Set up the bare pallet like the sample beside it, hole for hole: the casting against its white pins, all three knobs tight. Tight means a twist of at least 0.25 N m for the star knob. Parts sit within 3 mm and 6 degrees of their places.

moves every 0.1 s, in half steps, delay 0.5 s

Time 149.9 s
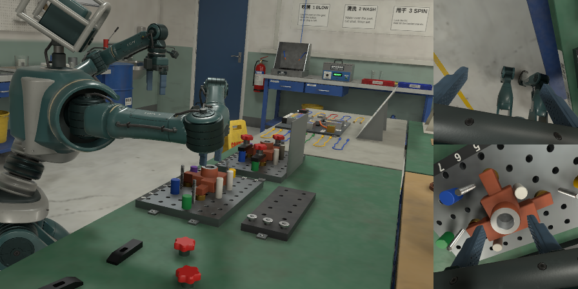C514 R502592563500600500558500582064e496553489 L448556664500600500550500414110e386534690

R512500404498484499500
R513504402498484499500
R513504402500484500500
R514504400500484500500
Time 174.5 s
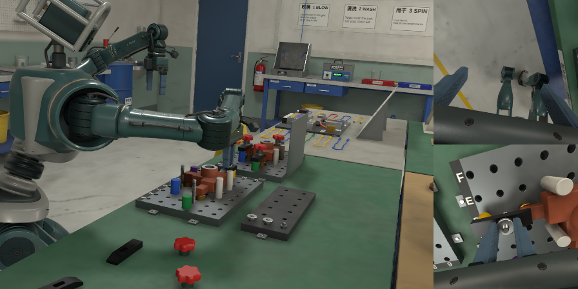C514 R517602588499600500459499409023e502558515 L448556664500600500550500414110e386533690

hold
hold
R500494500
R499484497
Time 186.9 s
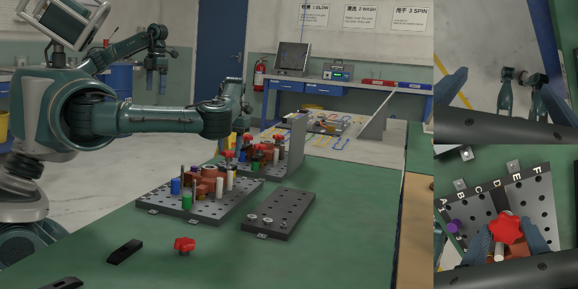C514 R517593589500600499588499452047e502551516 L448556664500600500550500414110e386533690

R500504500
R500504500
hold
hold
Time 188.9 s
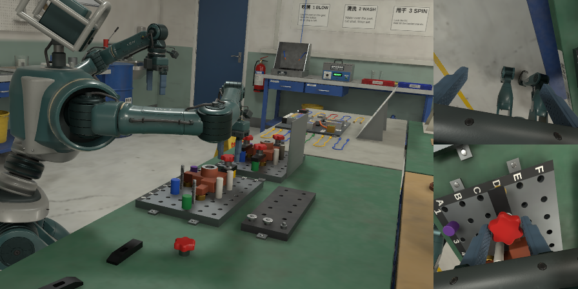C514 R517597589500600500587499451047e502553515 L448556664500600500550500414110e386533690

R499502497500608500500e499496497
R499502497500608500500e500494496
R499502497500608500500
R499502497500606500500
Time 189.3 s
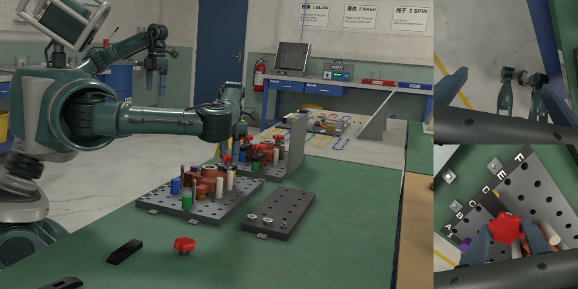C514 R517597588500600500544500410047e502553515 L448556664500600500550500414110e386533690

R501502498500606500500
R500502500500608500500
R500502500500608500500
R500502500500606500500
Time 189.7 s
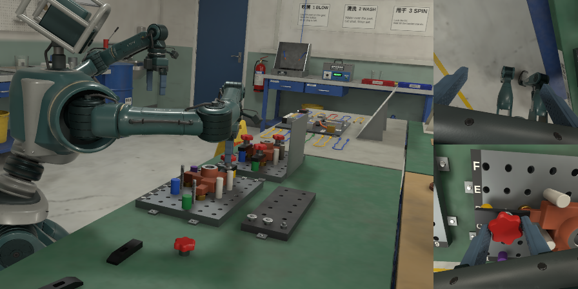C514 R517597588500600500467500405047e502552515 L448556664500600500550500414110e386533690

R500502500500604500500
R500502500500602500500e499494497
R500502500500582500500
R502502501500556500500
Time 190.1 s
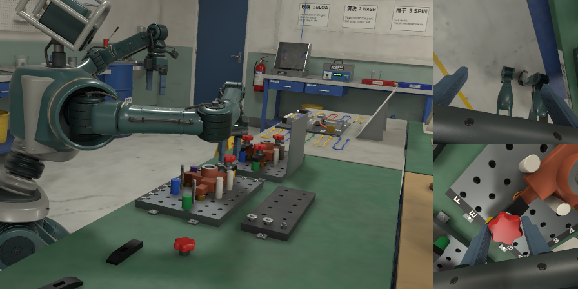C514 R517597588499600500410500457047e502553515 L448556664500600500550500414110e386533690

R502502501500530500500
hold
hold
R502502501500522500500
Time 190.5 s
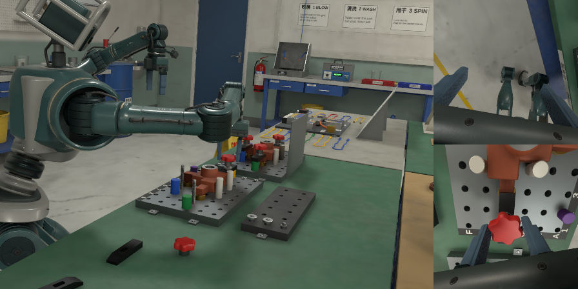C514 R517597588500600500405500530047e502552515 L448556664500600500550500414110e386534690

R502502501500548500500
R502502501501570498500
R502502501500584500500
R503502499500590500500
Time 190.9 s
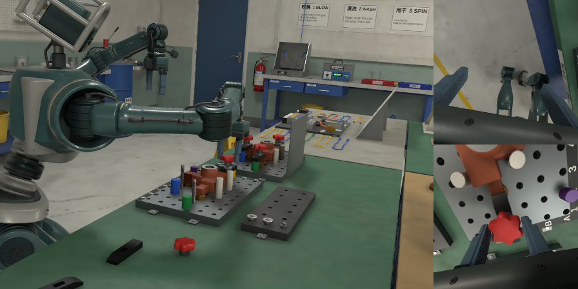C514 R517597588500600500412499548047e502552515 L448556664500600500550500414110e386534690

R503502499500592500500
R503502499500592500500
R501502498498592499500
R501502498498592499500
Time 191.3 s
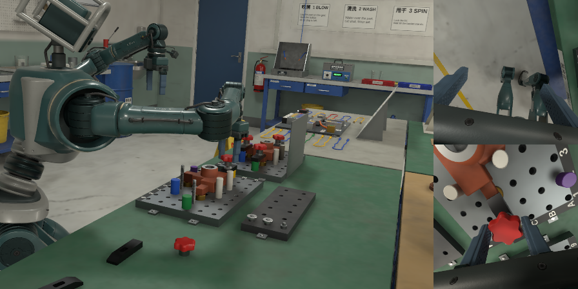C514 R516597588500600501437499578047e502552515 L448556664500600500550500414110e386534690

R501502498500592500500
R501502498500592500500
R503502499498590499500e499492502
R501502498500574500500
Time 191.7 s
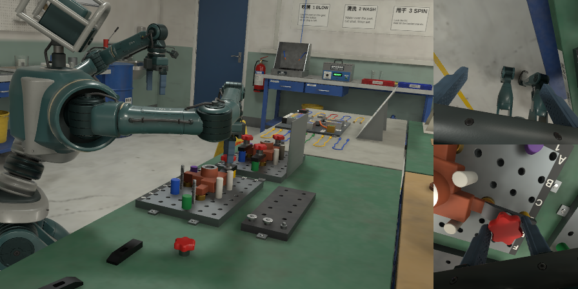C514 R516597588500600501500499600047e502552515 L448556664500600500550500414110e386534690

R501502498500554500500
R502502496498528499500
R502502496498510499500
hold
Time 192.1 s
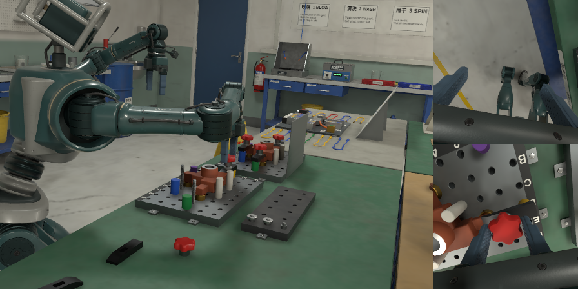C514 R517597589500600500563499577047e502552515 L448556664500600500550500414110e386534690

hold
R501502498500500500515
hold
hold
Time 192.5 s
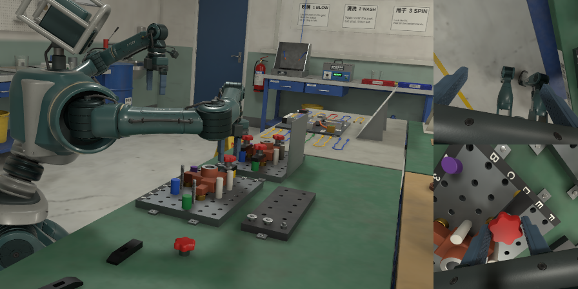C514 R517597589501600500585499552047e502552515 L448556664500600500550500414110e386534690

R500498500498498499500
R500498500498496499500
R500500500500488500500
R500500500500474500500
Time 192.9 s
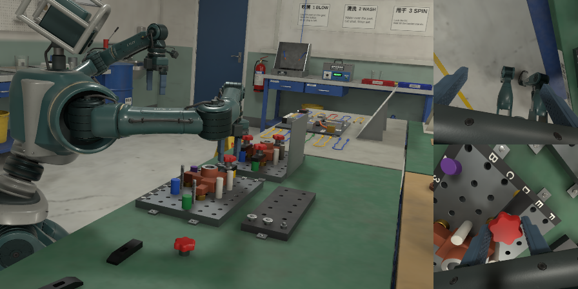C514 R517597588500600500586500552056e502552515 L448556664500600500550500414110e386534690

R500498500500450500500
R500498500500426500500
R500500500500410500500
R500502500500402500500
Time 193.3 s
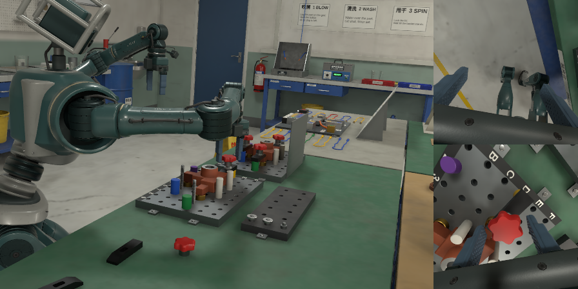C514 R517597588501600500584500554062e502552515 L448556664500600500550500414110e386534690

R500500500500396500500
R499500502500396500500
R499500502500396500500
R500500500500396500500
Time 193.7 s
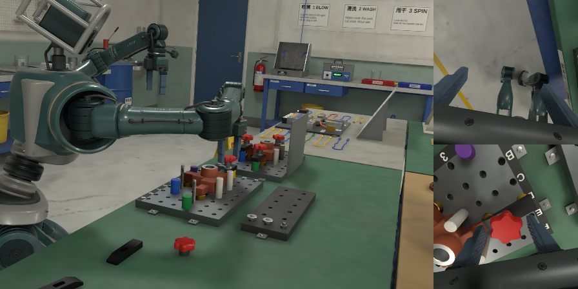C514 R517597588501600500554500584062e502552515 L448556664500600500550500414110e386534690

R500500500500396500500
R498500499500398500500
R498502499500396500500
R501502498500396500500
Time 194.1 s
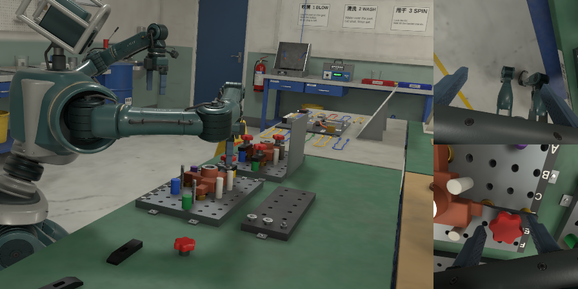C514 R517597588501600500481500598062e502553515 L448556664500600500550500414110e386534690

R501500498500396500500e500494500
R500498500500396500500
R500500500500398500500
R500500500500398500500
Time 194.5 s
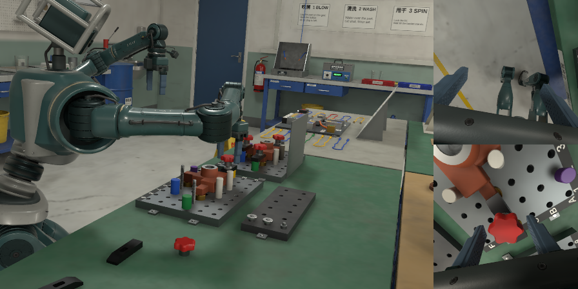C514 R516597588500600501418500557062e502553515 L448556664500600500550500414110e386534690

R500500500500396500500
R500500500500396500500
R502500501500396500500
R502500501500396500500
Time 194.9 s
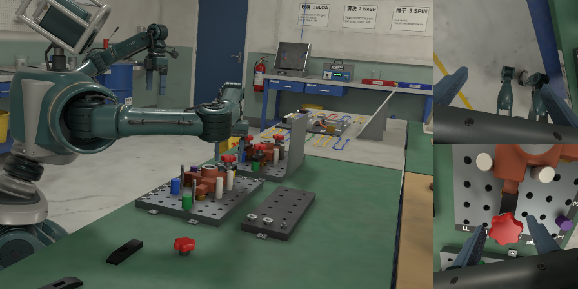C514 R517597588500600500401500483062e502553515 L448556664500600500550500414110e386534690

R500500500500396500500
R500500500498396499500
R500500500498396499500
R500500500500398500500
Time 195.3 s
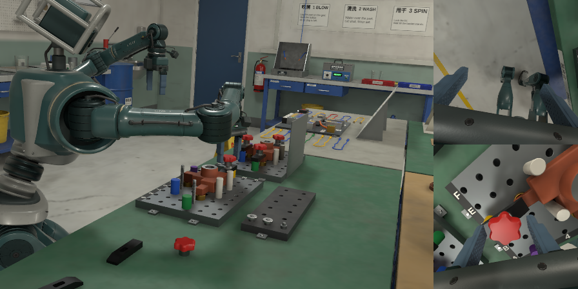C514 R517597588500600500441500419062e502554515 L448556664500600500550500414110e386534690

R500500500500398500500
R500500500500400500500
R500500500500420500500e500492500
R500500500500444500500
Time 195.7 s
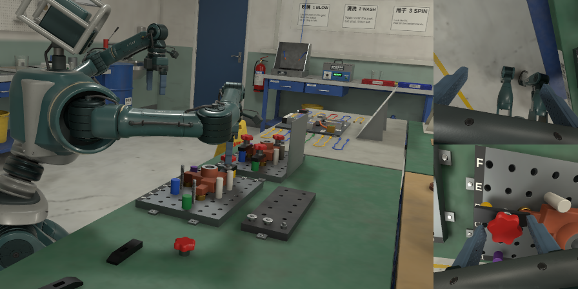C514 R517597588500600499515499401062e502554515 L448556664500600500550500414110e386534690

R500498500500470500500
R500500500
hold
R500500500500502500460
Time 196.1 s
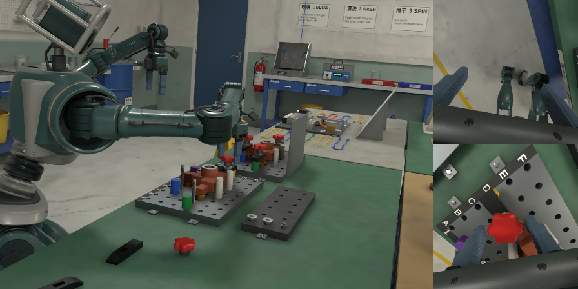C514 R517597588500600500577500437062e502554515 L448556664500600500550500414110e386534690

R500500500500500500460
R500500500500500500460
R500500500500500500460
R503500499500500500490
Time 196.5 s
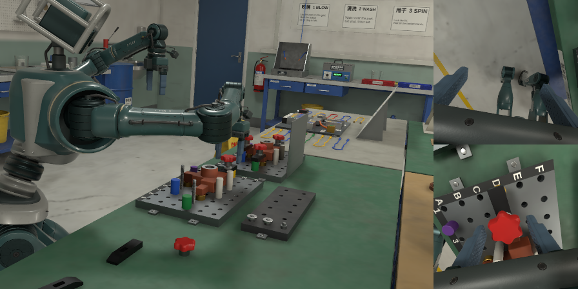C514 R517597588500600500588500453062e502553515 L448556664500600500550500414110e386534690

R503500499500500500490
R503500499500504500490
R503500499500524500500
R501500498500550500500
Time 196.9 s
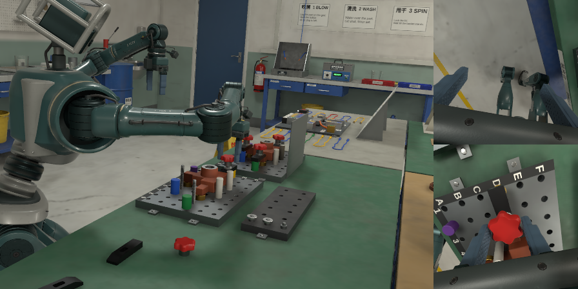C514 R517597588500600500588500453048e502553515 L448556664500600500550500414110e386534690

R501502498500578500500
R500502500500598500500
R500502500500608500500
R501502498500610500500
R503502499500608500500
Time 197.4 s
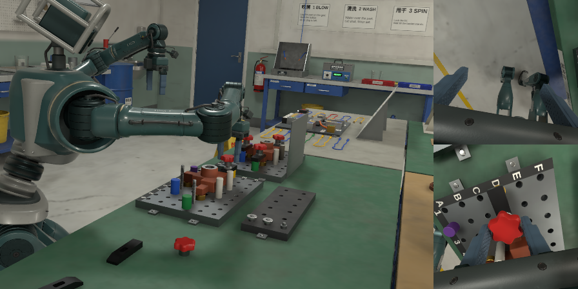C514 R517597588500600500582500443047e502553515 L448556664500600500550500414110e386534690

R503500499500608500500
R503500499500608500500
R503500499500608500500
R503500499500608500500e500494500
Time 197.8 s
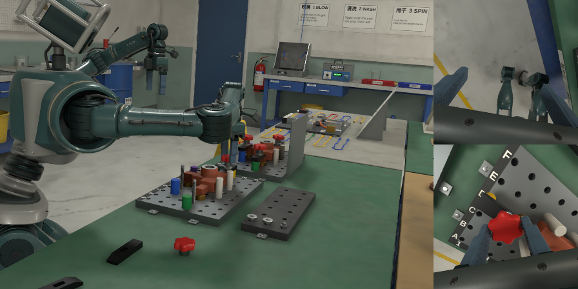C514 R517597588500600500523500403047e502554515 L448556664500600500550500414110e386534690

R503500499500610500500e499492497
R503500499500610500500
R501500498500610500500
R501500498500608500500
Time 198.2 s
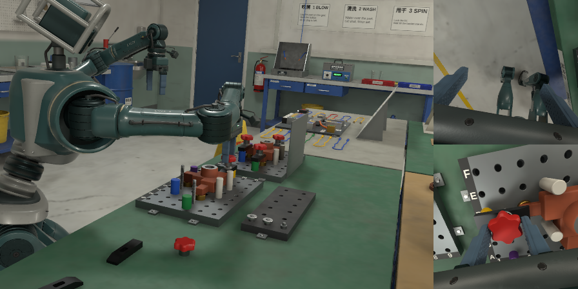C514 R517597588500600500446500416047e502554515 L448556664500600500550500414110e386534690

R501500498500608500500
R501502498500610500500
R501502498500610500500
R501502498500608500500
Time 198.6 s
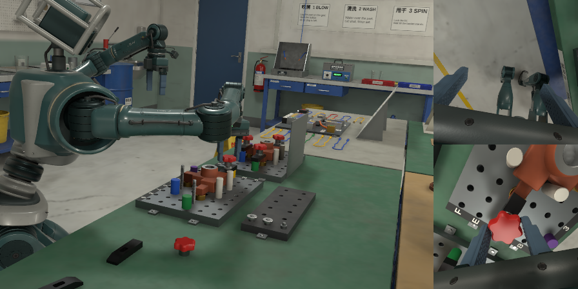C514 R517597588500600500402500481047e502553515 L448556664500600500550500414110e386535689

R500502500500608500500
R500502500500608500500
R500502500500608500500
R500502500500608500500e499490497
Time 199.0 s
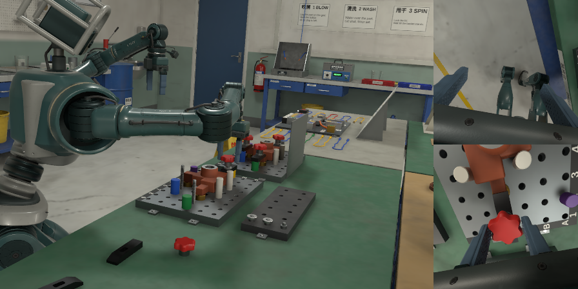C514 R517597588500600500419500558047e502553515 L448556664500600500550500414110e386535689

R501500498500610500500e500492496
R500502500500610500500e500498500
R500502500500604500500
R500502500500582500500
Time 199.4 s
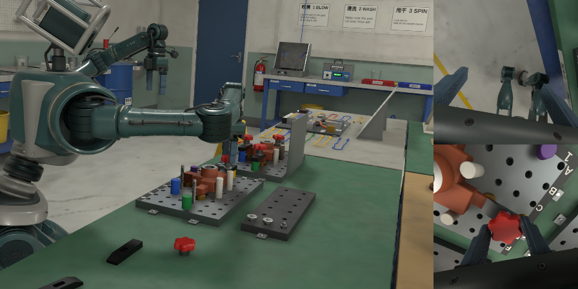C514 R517597588500600500485500599047e502553515 L448556664500600500550500414110e386535689

R500500500500556500500
R500500500500530500500
hold
R500500500500502500500
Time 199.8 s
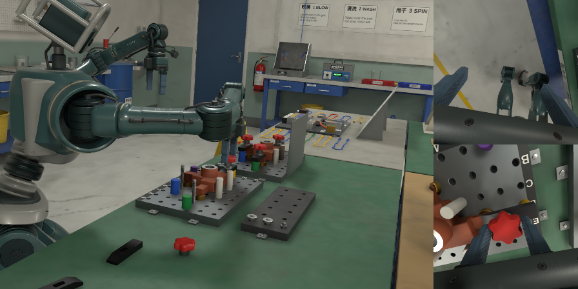C514 R517597588500600500561500579047e502552515 L448556664500600500550500414110e386535689

hold
hold
R500500500500500500515
hold
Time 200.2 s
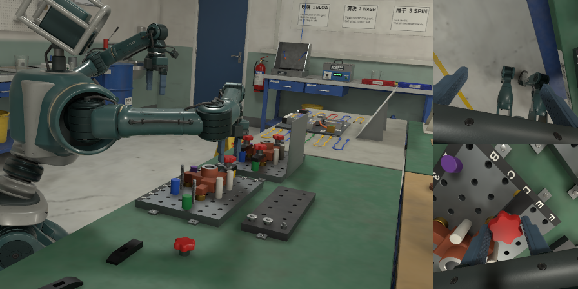C514 R517597588500600500585500552047e502552515 L448556664500600500550500414110e386535689

hold
hold
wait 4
R500500500500498500500
R500500500500488500500
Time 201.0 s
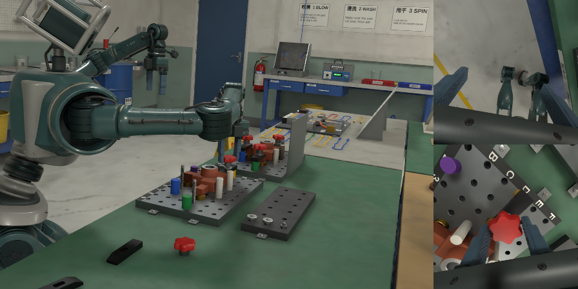C514 R517597588500600500585500552055e502552515 L448556664500600500550500414110e386535689

R500500500500474500500
R500500500500450500500
R499500502500426500500
R499502502500410500500
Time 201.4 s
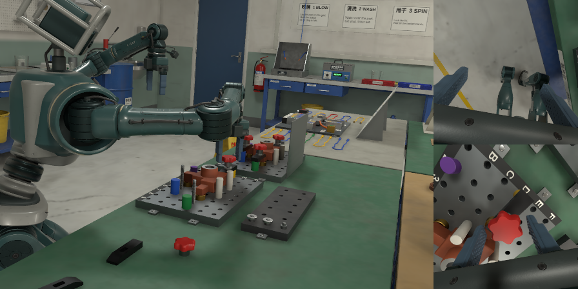C514 R517597588500600500585500553062e502552515 L448556664500600500550500414110e386535689

R500502500500402500500
R500500500500398500500
R500498500500396500500
R500498500500396500500
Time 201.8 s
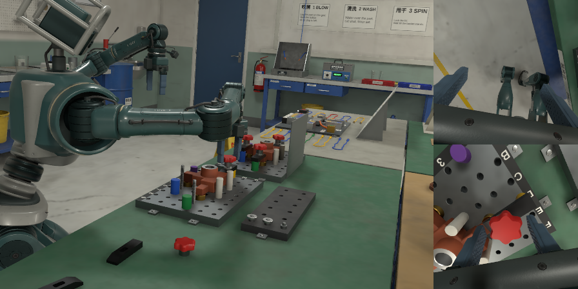C514 R517597588500600500561500579062e502552515 L448556664500600500550500414110e386535689

R502500501500396500500
R500500500500396500500e499492497
R501500498500396500500e500494496
R501500498500396500500
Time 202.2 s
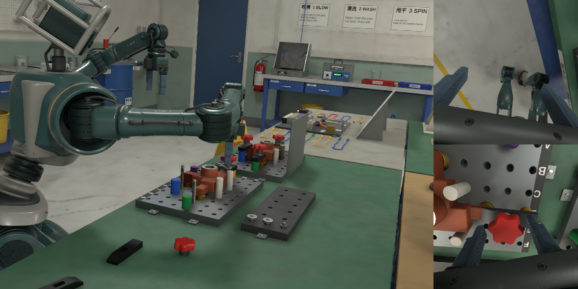C514 R517597588500600500491500600062e502553515 L448556664500600500550500414110e386535689

R500502500500396500500
R500502500500396500500
R500500500500396500500
R500500500500396500500
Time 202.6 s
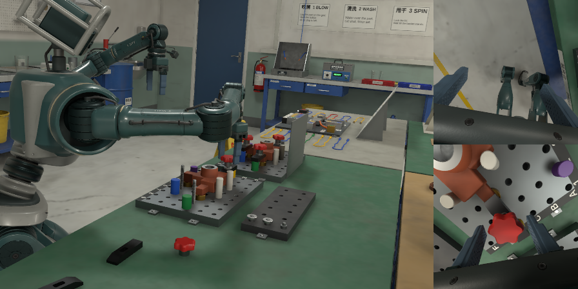C514 R517597588500600500424500565062e502552515 L448556664500600500550500414110e386534690

R500500500500396500500
R499500502500398500500
R500500500500398500500
R500498500500396500500
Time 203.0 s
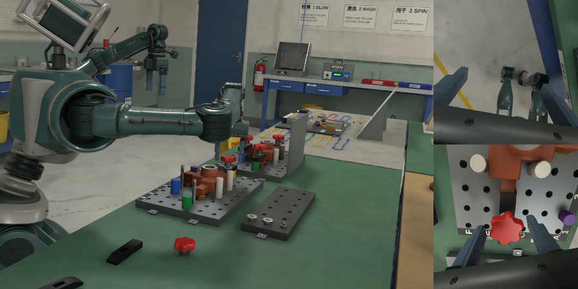C514 R517597588500600500400500493062e502553515 L448556664500600500550500414110e386534690

R500498500500396500500
R500500500500396500500
R500502500499396502500
R500500500499396502500
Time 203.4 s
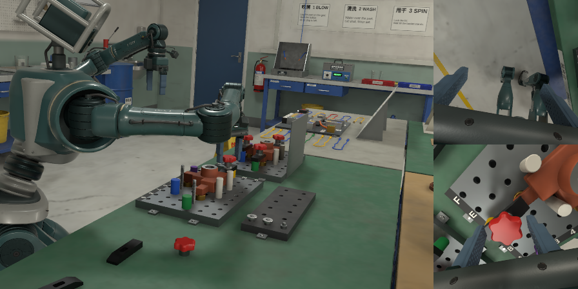C514 R517597588500600500433500425062e502554515 L448556664500600500550500414110e386534690

R500500500500398500500
R500500500500398500500
R500500500500400500500
R500500500500418500500
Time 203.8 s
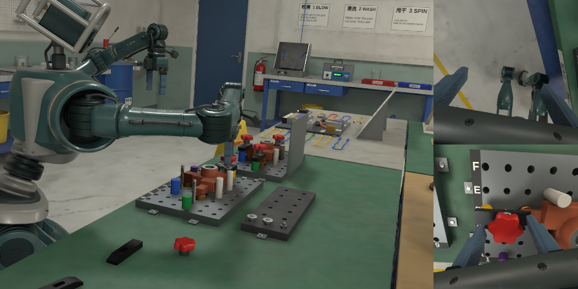C514 R517597588500600500505500400062e502554515 L448556664500600500550500414110e386534690

R500500500500444500500
R500500500500472500500
hold
hold
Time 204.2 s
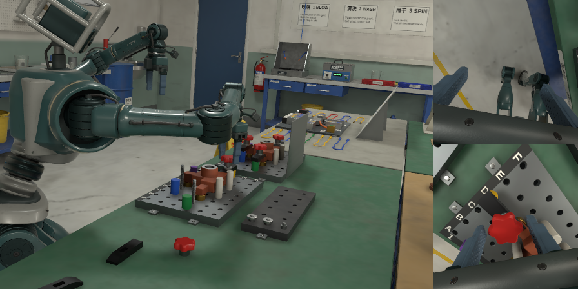C514 R517597588500600500572500431062e502554515 L448556664500600500550500414110e386534690

R500500500500500500460
R500500500500500500460
R500500500500500500460
R500500500500500500460
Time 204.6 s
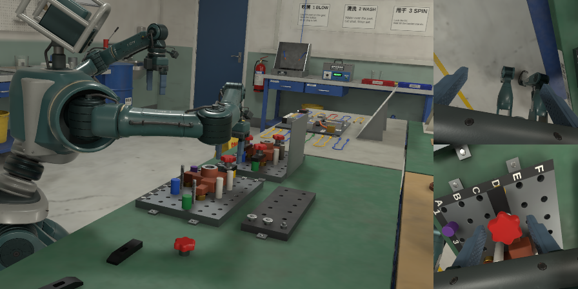C514 R517597588500600500588500452062e502554515 L448556664500600500550500414110e386534690

R500500500500504500490
R501500498500524500490
R501500498500548500490e500494500
R500500500500576500500e500492500
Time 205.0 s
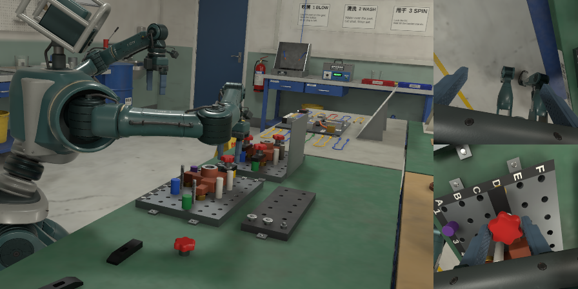C514 R517597588500600500588500452048e502554516 L448556664500600500550500414110e386534690

R500500500500598500500
R501500498500606500500
R501502498500608500500
R501502498498608499500
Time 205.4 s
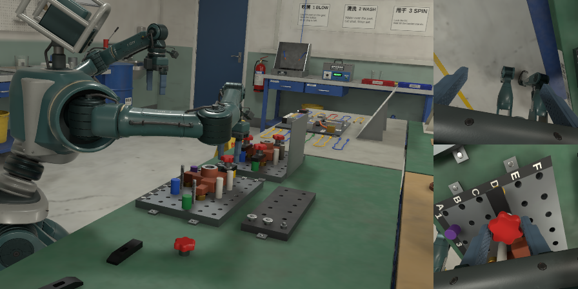C514 R517597588500600500578500438047e502554515 L448556664500600500550500414110e386534690

R500502500500608500500
R500502500500608500500
R500502500500608500500
R500502500500610500500
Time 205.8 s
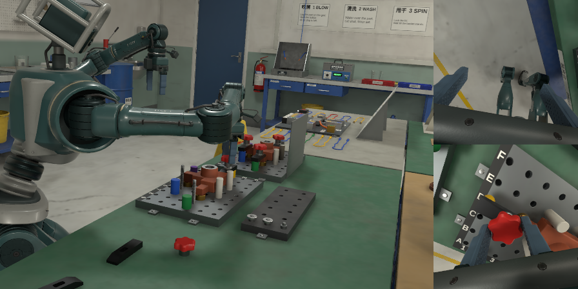C514 R517597588500600500514500401047e502554515 L448556664500600500550500414110e386534690

R500502500500610500500e500494500
R500502500500608500500e500494500
R500502500500608500500e500498500
R500500500500608500500e500500500
